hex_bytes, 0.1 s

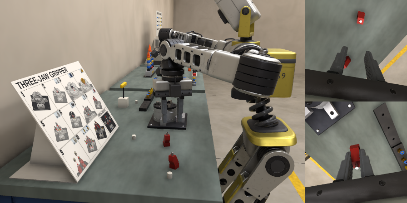R 62 254 1322, 0 100 0, -88 0 47, 15. L 58 277 834, 0 100 0, 99 0 17, 36. Base. Camera 1257, 0 26 97, 100 0 0

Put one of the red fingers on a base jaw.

8D97AB7E37FC7F96D4FFF800800800800800800AC5800800800
